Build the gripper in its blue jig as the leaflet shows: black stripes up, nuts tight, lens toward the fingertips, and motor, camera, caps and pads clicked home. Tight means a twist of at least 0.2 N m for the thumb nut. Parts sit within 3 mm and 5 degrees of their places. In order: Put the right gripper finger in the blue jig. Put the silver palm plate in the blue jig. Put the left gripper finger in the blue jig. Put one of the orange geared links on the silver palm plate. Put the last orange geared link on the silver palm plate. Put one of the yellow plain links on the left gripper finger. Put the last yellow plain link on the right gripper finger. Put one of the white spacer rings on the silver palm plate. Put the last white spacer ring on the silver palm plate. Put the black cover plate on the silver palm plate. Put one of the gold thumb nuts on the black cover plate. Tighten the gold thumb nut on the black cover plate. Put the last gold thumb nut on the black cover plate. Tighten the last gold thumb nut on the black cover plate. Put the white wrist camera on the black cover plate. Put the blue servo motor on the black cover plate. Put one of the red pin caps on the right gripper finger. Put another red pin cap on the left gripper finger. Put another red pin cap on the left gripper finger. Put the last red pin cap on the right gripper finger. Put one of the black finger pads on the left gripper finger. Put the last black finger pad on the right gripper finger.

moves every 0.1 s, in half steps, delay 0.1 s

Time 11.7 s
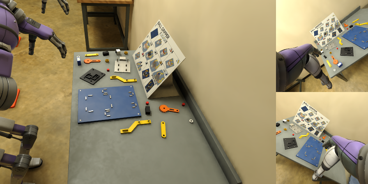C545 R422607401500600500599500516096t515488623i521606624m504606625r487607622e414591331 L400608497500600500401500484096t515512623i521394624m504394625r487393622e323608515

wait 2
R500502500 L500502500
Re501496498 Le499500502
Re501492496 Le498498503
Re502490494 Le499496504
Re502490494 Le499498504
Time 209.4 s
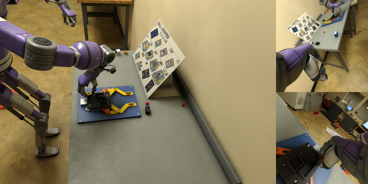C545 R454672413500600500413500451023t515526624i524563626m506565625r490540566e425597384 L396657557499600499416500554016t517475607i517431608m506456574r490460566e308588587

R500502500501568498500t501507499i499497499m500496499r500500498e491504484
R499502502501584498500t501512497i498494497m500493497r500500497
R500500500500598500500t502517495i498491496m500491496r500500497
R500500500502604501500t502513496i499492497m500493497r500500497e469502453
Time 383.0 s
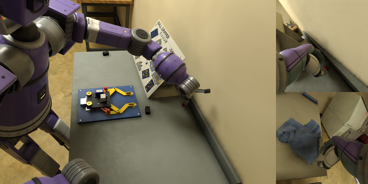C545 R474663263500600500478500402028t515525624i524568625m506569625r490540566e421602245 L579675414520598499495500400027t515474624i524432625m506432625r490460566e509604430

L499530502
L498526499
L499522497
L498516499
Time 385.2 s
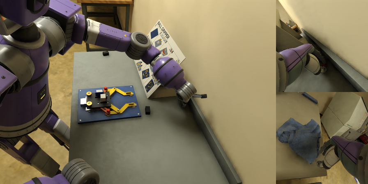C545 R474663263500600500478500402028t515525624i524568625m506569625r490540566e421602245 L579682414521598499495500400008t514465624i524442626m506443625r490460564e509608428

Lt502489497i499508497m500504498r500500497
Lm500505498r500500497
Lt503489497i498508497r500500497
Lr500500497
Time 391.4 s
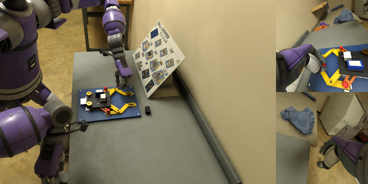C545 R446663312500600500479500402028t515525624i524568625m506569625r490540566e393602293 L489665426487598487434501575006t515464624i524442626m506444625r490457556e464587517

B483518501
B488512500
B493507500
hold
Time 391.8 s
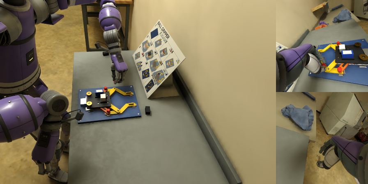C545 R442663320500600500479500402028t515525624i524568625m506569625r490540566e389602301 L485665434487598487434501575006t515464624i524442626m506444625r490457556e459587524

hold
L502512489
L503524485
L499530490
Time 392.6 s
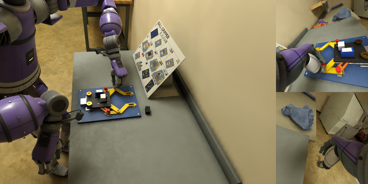C545 R442663319500600500479500402028t515525624i524568625m506569625r490540566e389602301 L485672431486598487434501575006t515464624i524442626m506444625r490457556e462591521

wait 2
L497498505502500501500
L494498506502498501500
L495498504
hold
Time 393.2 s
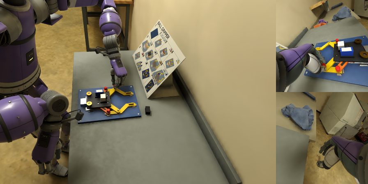C545 R442663319500600500479500402028t515525624i524568625m506569625r490540566e389602301 L485671432486598488434500575006t515464624i524442626m506444625r490457556e461591522

L500500500
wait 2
L500502500
L502504501
L503504499
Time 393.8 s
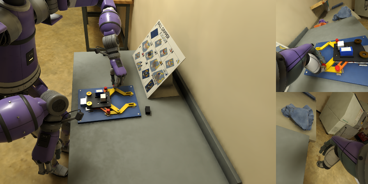C545 R442663319500600500479500402028t515525624i524568625m506569625r490540566e389602301 L485672432486598488433500575006t515464624i524442626m506444625r490457556e461591522

L501504498
L500504500
L501506503
L501510503
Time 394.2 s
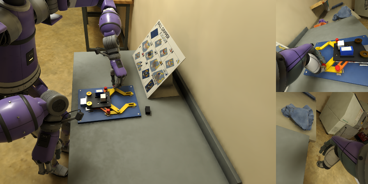C545 R442663319500600500479500402028t515525624i524568625m506569625r490540566e389602301 L485672432486598488433500575006t515464624i524442626m506444625r490457556e461592522

L500510500
L500506500
hold
Lt503485495m501502499
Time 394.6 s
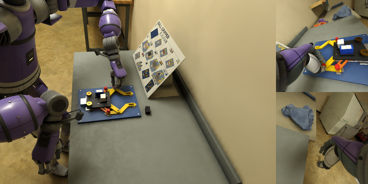C545 R442663319500600500479500402028t515525624i524568625m506569625r490540566e389602301 L485674432486598488433500575006t516464624i525442626m506444625r490457556e461593522

L500502500
hold
hold
L500502500t504483494i496515494m499504498
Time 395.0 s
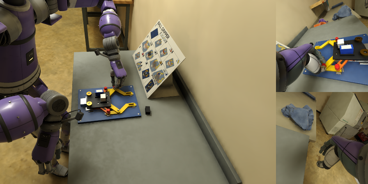C545 R442663319500600500479500402028t515525624i524568625m506569625r490540566e389602301 L485674432486598488433500575006t515464624i525442626m507444625r490457556e461593522

L500504500t504478491i496517493m499506497
L500508500
L500510500t504477491m500506497
L499514502
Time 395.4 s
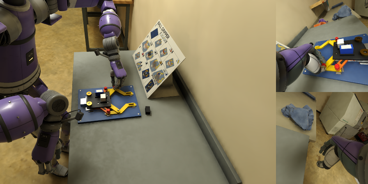C545 R442663319500600500479500402028t515525624i524568625m506569625r490540566e389602301 L485675432486598488433500575006t515464624i525442626m506444624r490457556e461593522

L500516500
L500514500502500501500
hold
hold
hold
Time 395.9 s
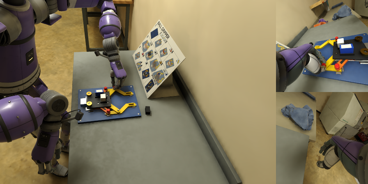C545 R442663319500600500479500402028t515525624i524568625m506569625r490540566e389602301 L485675432486598488433500575006t515464624i525443626m506444624r490457556e461593521

hold
L501506503
L501498503
L502494501i495517492m500506498
L500492500
hold
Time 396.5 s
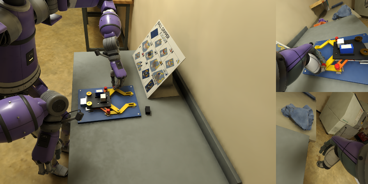C545 R442663319500600500479500402028t515525624i524568625m506569625r490540566e389602301 L485675432486598488433499575006t515464624i524442626m506444625r490457556e461593522

hold
L502496501
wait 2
L502498501
L502500501
L502506501
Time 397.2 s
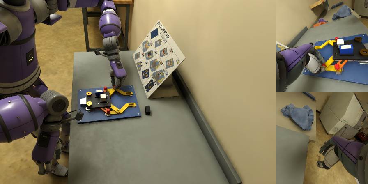C545 R442663319500600500479500402028t515525624i524568625m506569625r490540566e389602301 L485674432486598488434500575006t515464624i522442626m507444625r490457556e461593522

L501510503
L501514503
L501516503
L501516503i498517494
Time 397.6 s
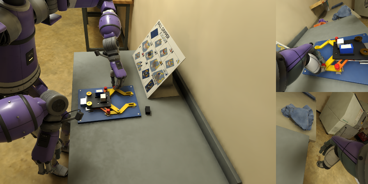C545 R442663319500600500479500402028t515525624i524568625m506569625r490540566e389602301 L485675432487598487434500575006t515465624i522442625m507444624r490457556e461594522

hold
hold
Lt502476490i498513495m499509495
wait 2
L501506503
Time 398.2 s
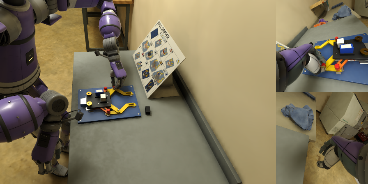C545 R442663319500600500479500402028t515525624i524568625m506569625r490540566e389602301 L485675432486598487433500575006t515465624i524443626m507444624r490457556e461594522

L501498503
L502496501e504490498
L500494500
L500494500
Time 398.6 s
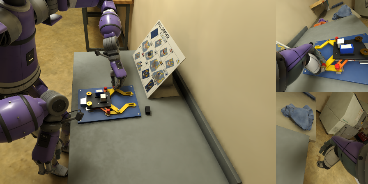C545 R442663319499600500479500402028t515525624i524568625m506569625r490540566e389603300 L485675432486598488433499575006t515464624i525442626m507444625r490457556e461592522

hold
L502496501
hold
Lt504477491i496514494
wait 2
L500502500t502488496i499508497m499505497
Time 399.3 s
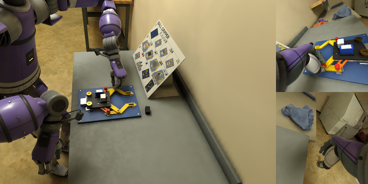C545 R442663319500600500479500402028t515525624i524568625m506569625r490540566e389602301 L485674432486598488433500575006t515464624i524442626m507444625r490457556e461592522

L499506502t499500500i501500500m500501500
L502504501t500501500i500499500m500499500
Lt500501500i500498500m501498500
L503500499t500501500i499498500m500497500
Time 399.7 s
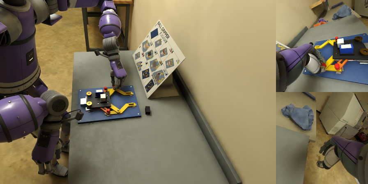C545 R442663319500600500479500402028t515525624i524568625m506569625r490540566e389602301 L485675432486598488433500575009t515466624i525441626m506444624r490457556e461593522

Lt500502500i500498500m500496501
L500498500t500508500i499492500m500491501r500501504
Lt500509499m500492500r500503506
Lt500506499i499495499m500494500r500503507
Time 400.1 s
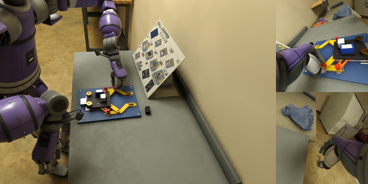C545 R442663319500600500479500402028t515525624i524568625m506569625r490540566e389602301 L485675432486598488433500575016t515469625i524437626m506439625r490457557e461592521

Lt500501500m500497500r500501505
L500498500r500500504
L500482507500498500500
L502466518500496500500
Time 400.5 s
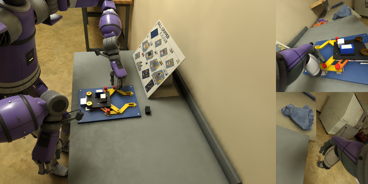C545 R442663319500600500479500402028t515525624i524568625m506569625r490540566e389602301 L485674432486598488433500575027t515475624i523432625m507432625r490460564e461592522

L505460547501490498500r500500501
L509464576502484497500
L513476603504478498500
L515488614504476498500
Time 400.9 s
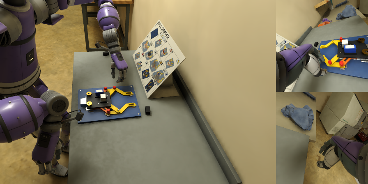C545 R442663319500600500479500402028t515525624i524568625m506569625r490540566e389602301 L486666442489599488428500569027t515474624i523432625m507432625r490460566e453588530

L518492620504474498500
L521494623504474498500
L520498624504474498500
L518502620504474498500
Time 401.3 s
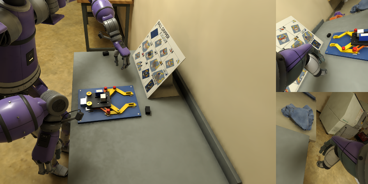C545 R442663319500600500479500402028t515525624i524568625m506569625r490540566e389602300 L490664469493599489416500554027t515474624i523432625m507432625r490460566e431588543

L519500622506474499500
L518498616506474499500
L521500615506474499500
L524502615504474498500e465502505
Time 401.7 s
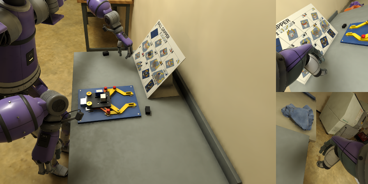C545 R442663319500600500479500402028t515525624i524568625m506569625r490540566e389602300 L494664498496599491406500534027t515474624i523432625m507432625r490460566e413589548

L534502614504474498500e483504503
L545500615506474499500e503502499
L550502611506474499500e519498496
L557504606506474499500e533498494
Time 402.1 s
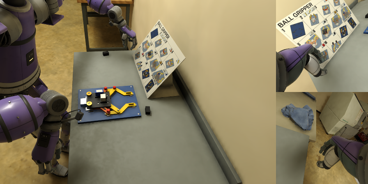C545 R442663319500600500479500402028t515525624i524568625m506569625r490540566e389603300 L501664521499600493401500517027t515474624i523432625m507432625r490460566e412589548

L574504591507474500500
L594504568507474500500
L607504538506474499500
L613504511506474499500e613494453
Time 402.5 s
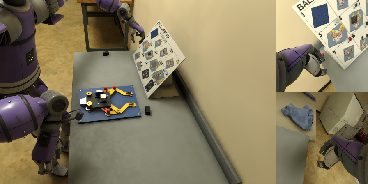C545 R442663319500600500479500402028t515525624i524568625m506569625r490540566e389602301 L517665541499600496400499497027t515474624i523432625m507432625r490460566e424588545

L600518491506478499500e605496445
L582528483506482499500
L546538485506490499500
L520534492503496499500
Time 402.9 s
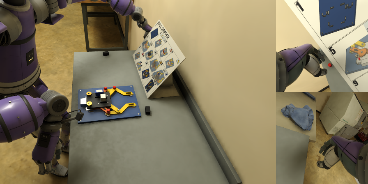C545 R442664319499600500479500402028t515525624i524568625m506569625r490540566e389602301 L539669541500600499402500480027t515474624i523432625m507432625r490460566e449589533

L507522497
hold
L501500498501500498500
hold
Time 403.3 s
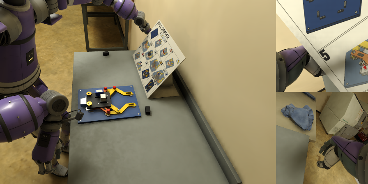C545 R442663319500600500479500402028t515525624i524568625m506569625r490540566e389602301 L541673541500600500402500479027t515474624i523432625m507432625r490460566e451591532

hold
L501518498
L503532499
L501534498
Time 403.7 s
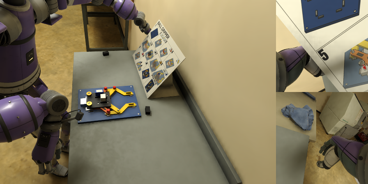C545 R442663319500600500479500402028t515525624i524568625m506569625r490540566e389602301 L541674541501600500402501479027t515474624i523432625m507432625r490460566e451591531

L501528498
L498522499
L498514499
L500508500
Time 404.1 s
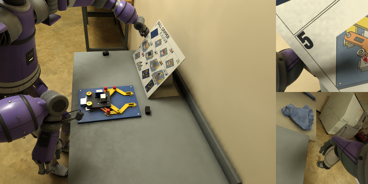C545 R442663319500600500479500402028t515525624i524568625m506569625r490540566e389602301 L541681540500600500402500479027t515474624i523432625m507432625r490460566e453595529

L501506498
hold
hold
hold
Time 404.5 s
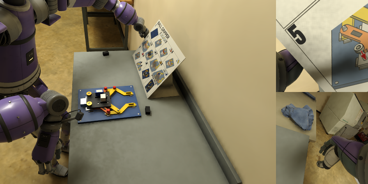C545 R442663319500600500479500402028t515525624i524568625m506569625r490540566e389602301 L541682540500600500402500479027t515474624i523432625m507432625r490460566e454596529

Lt500495500i500504500m500505500
hold
Lt500495500i500504500m500505500
Lt500496500i500504500m500505500
Lt500496500i500504500m500505500
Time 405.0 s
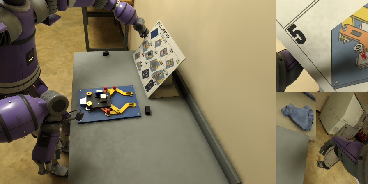C545 R442663319500600500479500402028t515525624i524568625m506569625r490540566e389602301 L541682540500600500402500479016t515469624i523437625m507438625r490460566e454596529

Lt500496500i500504500m500505500
Lt500495500i500504500m500505500
Lt499500500i500504500m499500500
Li500505500m500499500
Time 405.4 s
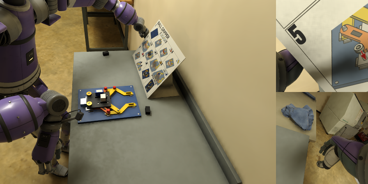C545 R442663319500600500479500402028t515525624i524568625m506569625r490540566e389602301 L541682540501600500402500479010t516466625i524441625m507442626r490460566e454596529

Lt500493498i500502499m500504498r500500499
Lt501486495i499503498m500507497r500500497
Lt502488497i499501499m500505498
Lt502488497i499504499m499506498r500500497
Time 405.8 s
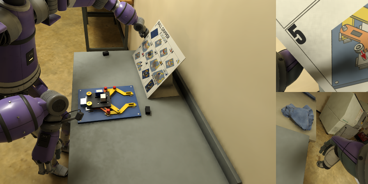C545 R442663319500600500479500402028t515525624i524568625m506569625r490540566e389602301 L541682540500600500402500479008t515465624i524441625m507442625r490460564e454596529

Lt501489497r500500497
Li499506498
Lm500506497r500500497
Lr500500497
hold
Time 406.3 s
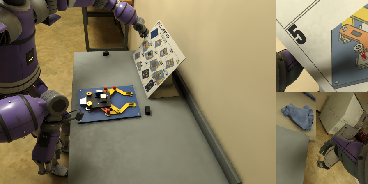C545 R442663319500600500479500402028t515525624i524568625m506569625r490540566e389602301 L541682540500600500402500479007t516465624i524441625m506443625r490460560e454596529

L500496500r500499498
L499490502
L499484502
L499480502r500499499
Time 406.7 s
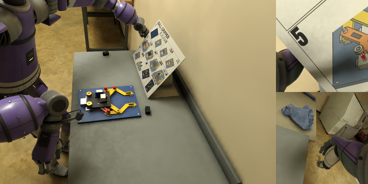C545 R442663319500600500479500402028t515525624i524568625m506569625r490540566e389602301 L541681540500600500402500479007t516465625i524441625m506442625r490459558e453595529

L500476500
L503480499
Lr500499499
L500498500
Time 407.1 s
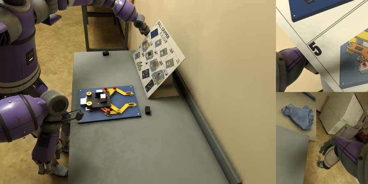C545 R442663319500600500479500402028t515525624i524568625m506569625r490540566e389602301 L541677540500600500402500479007t516465625i524441625m506442625r490458557e452593531

hold
hold
L483492503
L462488506
L433490510t500488496i499506498
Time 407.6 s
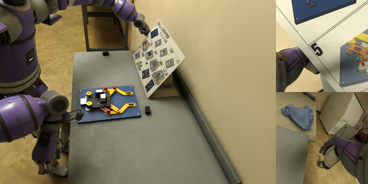C545 R442663319499600500479500402028t515525624i524568625m506569625r490540566e389602301 L539676541500600500402500479007t516465625i524441625m506442625r490457556e450592532

L411494510
L393496501t500487496
L389496483499500502500t501486495i498507497m500507497
L391496458t501485495i498508497m500508497
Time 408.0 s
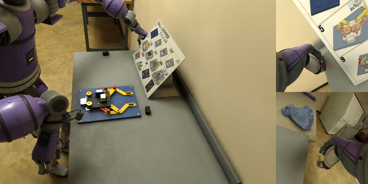C545 R442663319500600500479500402028t515525624i524568625m506569625r490540566e389602301 L522674542501600500402501479007t515464624i524441625m506442625r490457556e433589543

L404498435499502502500
L428500418499518502500
L449500408499536502500m499508496
L461498401499546502500
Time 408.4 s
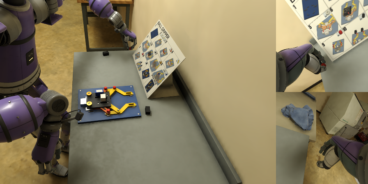C545 R442663319500600500479500402028t515525624i524568625m506569625r490540566e389602301 L500673526501600500401501488007t515464624i523442625m507442626r490457556e414588548

L466496400499552502500e499500502
L473494397499554502500e511502498
L479494392499554502500e525504495
L483494392499552502500
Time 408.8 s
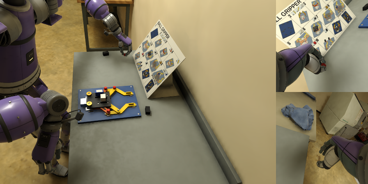C545 R442663319500600500479500402028t515525624i524568625m506569625r490540566e389602301 L493672504501600501404500526007t515464624i523442625m506443625r490457556e416588547

L485498391499554502500
L491500392499554502500
L493502392499552502500
L497500390498552499500
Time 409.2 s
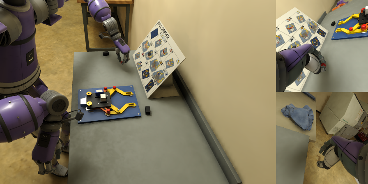C545 R442663319500600500479500402028t515525624i524568625m506569625r490540566e389602301 L491671480500600500422500563007t515464624i523442625m506443625r490457556e429590544

L500496386498554499500e588500458
L501496392499552502500
L501496395500552500500
L500498396500552500500
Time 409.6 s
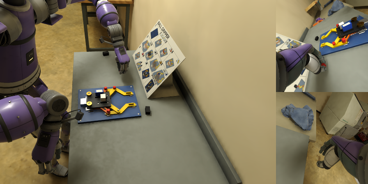C545 R442663319500600500479500402028t515525624i524568625m506569625r490540566e389602301 L491671456500600500453500588007t515464624i523442625m506443625r490457556e449590533

L503494396499552502500
L503492391499552502500
L502494390498552499500
L502496393498552499500e562516404
